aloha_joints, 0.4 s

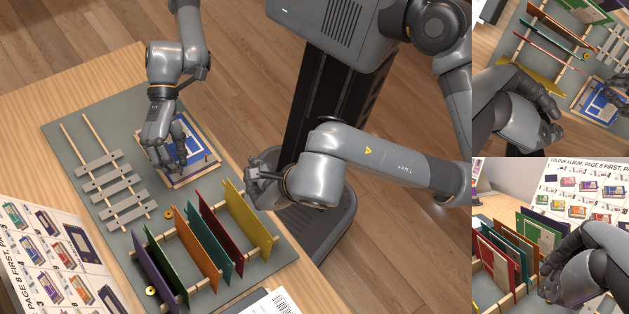R joints -6 43 -30 133 26 -45 51, 463 -77 144, 5 58 -81, 98 13 16, 7, tips 17 35 124, 25 59 125, 6 59 125, -13 40 67. L joints 30 57 -23 125 99 -92 111, 432 85 257, -50 -79 -36, -34 -20 92, 5, tips 17 -36 124, 24 -58 124, 6 -58 124, -14 -58 121. Torso joints 728. Camera 903 357 1091, -47 -31 -83, -63 77 6
[0.523, 1.000, -0.404, 2.174, 1.731, -1.598, 1.943, 0.06, 0.017, -0.036, 0.124, 0.024, -0.058, 0.124, 0.006, -0.058, 0.124, -0.014, -0.058, 0.121, -0.101, 0.748, -0.528, 2.328, 0.451, -0.790, 0.891, 0.07, 0.017, 0.035, 0.124, 0.025, 0.059, 0.125, 0.006, 0.059, 0.125, -0.013, 0.040, 0.067, 0.728]

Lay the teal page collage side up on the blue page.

[0.522, 1.001, -0.404, 2.174, 1.731, -1.598, 1.943, 0.06, 0.017, -0.036, 0.123, 0.024, -0.057, 0.124, 0.006, -0.058, 0.125, -0.014, -0.058, 0.121, -0.124, 0.519, -0.552, 2.281, 0.193, -0.886, 1.082, 0.07, 0.016, 0.036, 0.124, 0.024, 0.059, 0.125, 0.006, 0.058, 0.125, -0.013, 0.040, 0.067, 0.728]
